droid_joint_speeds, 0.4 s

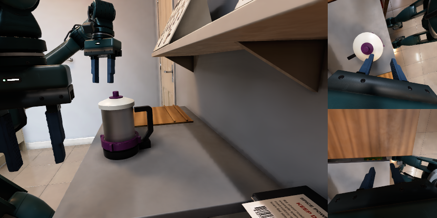R joints 119 71 -91 124 -67 106 136, 331 -290 167, 0 0 -100, -98 -18 0, 43. L joints 131 33 -101 100 -46 90 126, 371 80 239, -9 -16 -98, -86 51 0, 48. Torso joints 269. Base. Camera 470 -549 286, 14 96 -25, 99 -16 -4

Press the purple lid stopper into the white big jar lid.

[0.00, 0.00, 0.00, 0.00, 0.00, 0.00, 0.00, 0.44, 0.17, 0.42, 0.02, 0.48, 0.09, 0.06, 0.11, 0.46, 0.000, 0.000, 0.000, 0.000]
